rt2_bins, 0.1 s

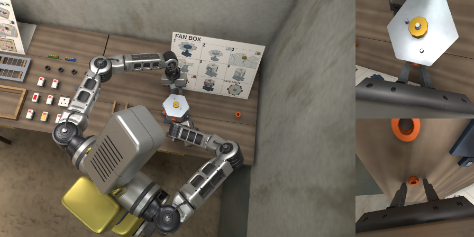R 434 -110 24, 43 -36 -83, 64 77 0, 42. L 518 86 94, -17 -37 -91, -47 84 -26, 24. Base. Camera 54 -214 1353, 28 17 -95, 61 -79 4

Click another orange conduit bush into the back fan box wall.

0 128 128 128 128 128 128 157 128 128 128 128 128 128 255 128 128 128
